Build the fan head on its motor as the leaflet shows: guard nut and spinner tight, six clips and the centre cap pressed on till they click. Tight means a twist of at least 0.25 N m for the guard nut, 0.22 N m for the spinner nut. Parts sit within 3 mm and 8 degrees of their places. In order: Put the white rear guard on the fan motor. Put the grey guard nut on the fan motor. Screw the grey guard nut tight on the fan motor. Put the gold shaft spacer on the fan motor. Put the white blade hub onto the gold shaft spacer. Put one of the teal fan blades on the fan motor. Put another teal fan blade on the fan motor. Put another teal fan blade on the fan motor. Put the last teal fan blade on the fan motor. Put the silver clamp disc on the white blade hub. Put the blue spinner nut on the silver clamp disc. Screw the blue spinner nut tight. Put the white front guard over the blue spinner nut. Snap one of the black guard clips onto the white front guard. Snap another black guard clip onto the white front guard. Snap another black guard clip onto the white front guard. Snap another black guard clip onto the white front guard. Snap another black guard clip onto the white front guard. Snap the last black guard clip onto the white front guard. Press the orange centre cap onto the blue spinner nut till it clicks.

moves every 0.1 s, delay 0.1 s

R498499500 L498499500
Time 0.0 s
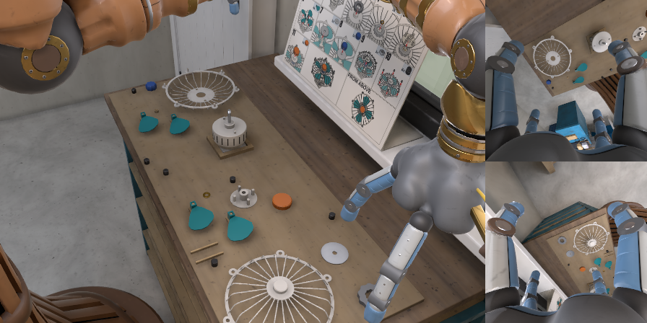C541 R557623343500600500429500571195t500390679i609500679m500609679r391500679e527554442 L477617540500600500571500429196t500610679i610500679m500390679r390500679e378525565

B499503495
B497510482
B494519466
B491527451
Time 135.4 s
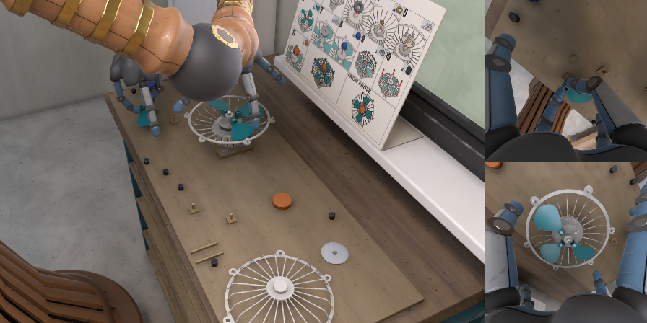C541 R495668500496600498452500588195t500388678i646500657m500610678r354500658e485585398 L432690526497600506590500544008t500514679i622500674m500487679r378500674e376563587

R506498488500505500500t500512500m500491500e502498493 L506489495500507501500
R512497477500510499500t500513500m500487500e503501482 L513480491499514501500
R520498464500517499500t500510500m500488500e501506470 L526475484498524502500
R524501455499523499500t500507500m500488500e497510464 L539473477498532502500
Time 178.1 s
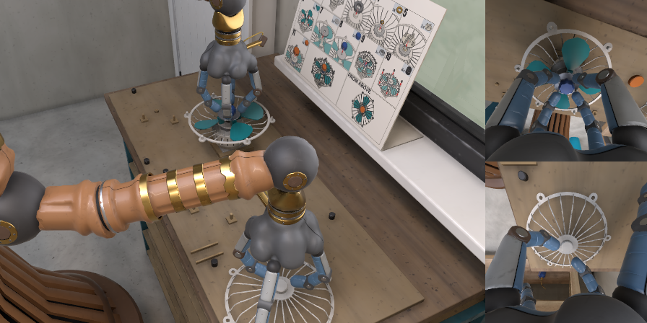C541 R517687380500600500594500466039t500471663i646500658m500529663r357500660e414629371 L493672499499600500600501501042t500531678i531500679m500469679r470500679e409581557

L498499500500456499500e494513493
L498499500500452500500
L499499500501449500500
L499500499501448500500
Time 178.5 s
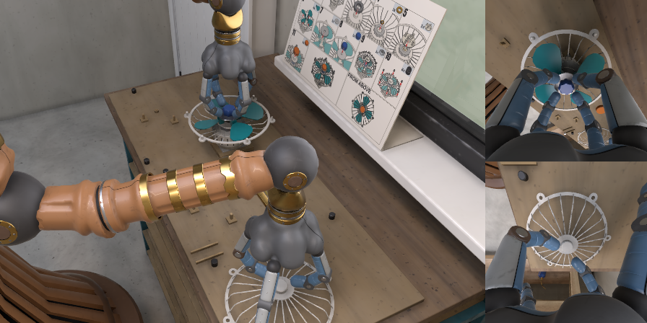C541 R517687380500600500594500466039t500471663i646500658m500529663r357500660e414629371 L493672499500600499575501566042t500531678i531500679m500469679r470500679e405588554

L499499499500448500500
L499499499500448500500
L499499500501451500500
L498500500501461500500
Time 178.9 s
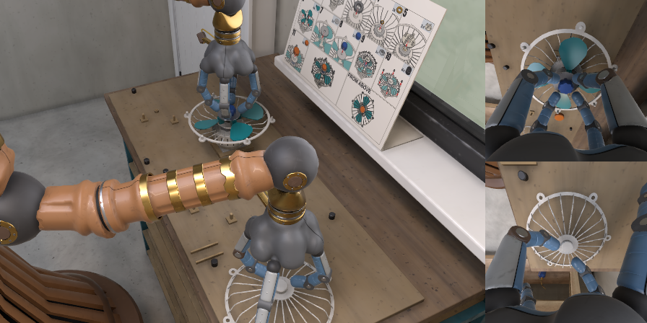C541 R517687380500600500594500466039t500471663i646500658m500529663r357500660e414629371 L493672499500600499505501600042t500531678i531500679m500469679r470500679e400597547

L498500500500474500500
L499500500500488500500
hold
hold
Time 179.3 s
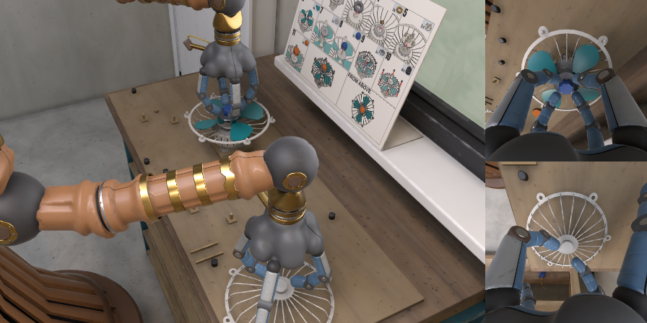C541 R517687380500600500594500466039t500471663i646500658m500529663r357500660e414629371 L493672499500600499472501596042t500531678i531500679m500469679r470500679e398602542

Lt500499500i499500500m500501500r501500500
L499500501t500494500i493500500m500507500r507500500
Lt500489500i488500500m500511500r512500500
L499500500500502500500t500494501i495500500m500506500r505500500
L499499500500513500500t500498498i495500497m500505497r505500497
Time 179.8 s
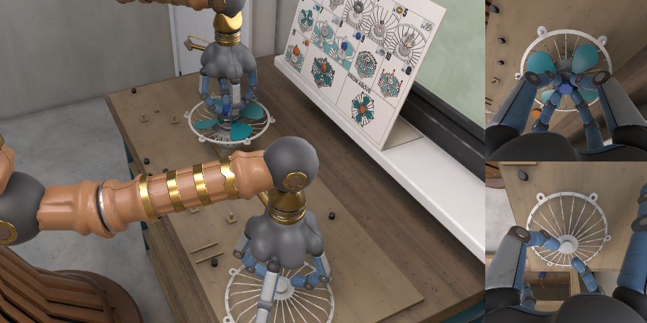C541 R517687380500600500594500466039t500471663i646500658m500529663r357500660e414629371 L493672499500600500473500596030t500524679i525500680m500474680r475501680e398602542

L499500500500527499500t500496496i490500494m500510494r510499494
L499500500500540499500t500492494i486500491m501514491r514499491
L499499500500549500500i487500493m501513493r513498493
L499498500500553500500e512479515
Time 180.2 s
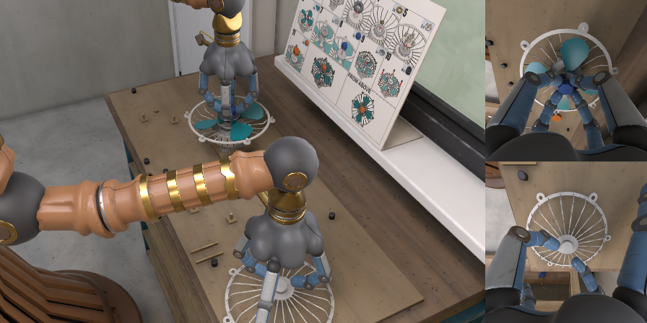C541 R517687380500600500594500466039t500471663i646500658m500529663r357500660e414629371 L493673499500600500520500598029t500524677i524500678m500475678r476501678e400598547

L498498500500553500500t500493497m500512494r512499494
L498498500499552500500
L498497500499552500500
L498497500500551500500
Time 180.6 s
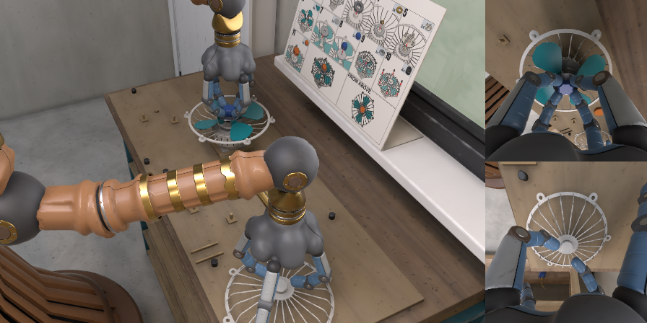C541 R517687380500600500594500466039t500471663i646500658m500529663r357500660e414629371 L493673499500600500585500553029t500524678i524500678m500476678r476501678e405588553

L498498500500551500500
L498498501500551500500e513480507
L498497501500551501500
L498497500500550501500
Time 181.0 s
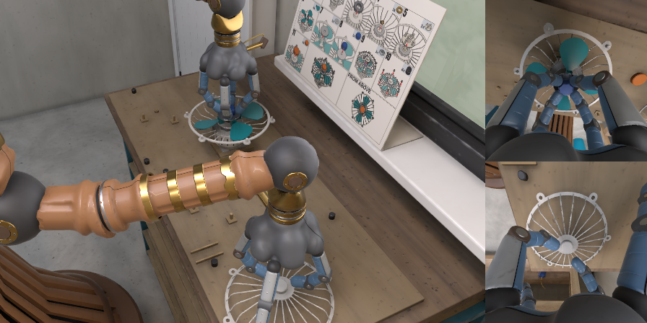C541 R517687380500600500594500466039t500471663i646500658m500529663r357500660e414629371 L493673499500600501597500478029t500524678i524501678m500476678r476501678e410578558

L499498500499550500500
L498498501499550500500e510482504
L498497501500550500500
L499497500500549500500
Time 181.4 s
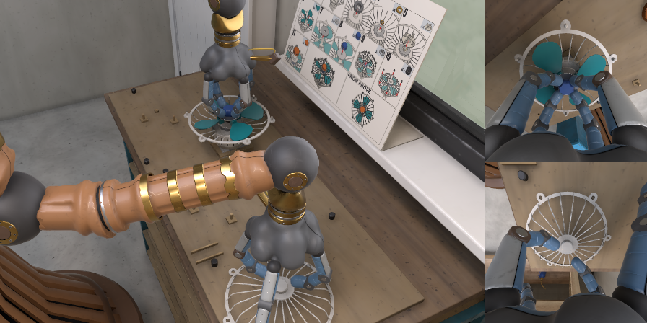C541 R517687380500600500594500466039t500471663i646500658m500529663r357500660e414629371 L493673499500600500554500416029t500524678i524501678m500476678r476501678e415569561

L499498500500548500500
L499498501500548500500e510486499
L498497501500548500500
L499497500500549500500t500492496m501511495r512498494
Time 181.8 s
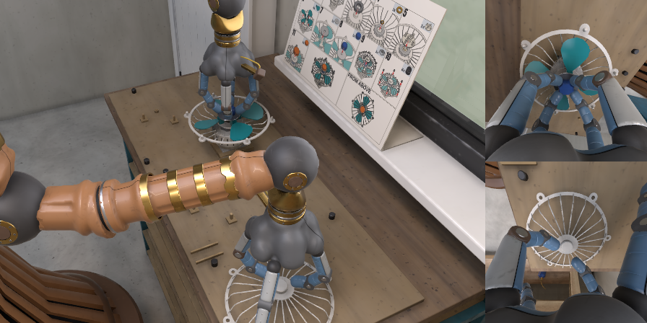C541 R517687380500600500594500466039t500471663i646500658m500529663r357500660e414629371 L493673499500600500483500401029t500524678i524501678m500476678r476501678e420561561

L499498500500549500500
L499497501500548500500e508488498
L499497501500548500500
L499498501500549500500
